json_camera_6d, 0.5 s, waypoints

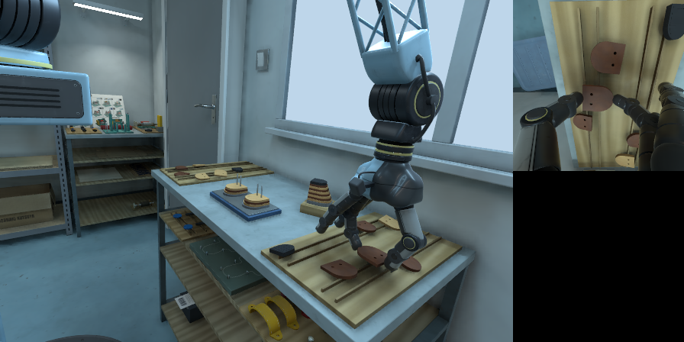R 224 148 514, -7 96 26, -53 -26 81, 51, tips 0 -39 176, 30 107 170, 0 36 178, -30 109 170. Base. Camera 307, 7 -96 -25
{"arm": {"position": [0.224, 0.148, 0.514], "rotation": [-0.843, 0.078, -0.532, -0.532, -0.255, 0.807], "gripper": 0.051, "thumb": [0.000, -0.039, 0.176], "index": [0.030, 0.107, 0.170], "middle": [0.000, 0.036, 0.178], "ring": [-0.030, 0.109, 0.170]}, "base": [0.000, 0.000, 0.000]}

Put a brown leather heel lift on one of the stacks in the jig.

{"arm": {"position": [0.186, 0.087, 0.543], "rotation": [-0.664, 0.148, -0.733, -0.744, -0.223, 0.630], "gripper": 0.037, "thumb": [0.000, -0.032, 0.175], "index": [0.030, 0.100, 0.174], "middle": [0.000, 0.026, 0.176], "ring": [-0.030, 0.106, 0.172]}, "base": [0.000, 0.000, 0.000]}
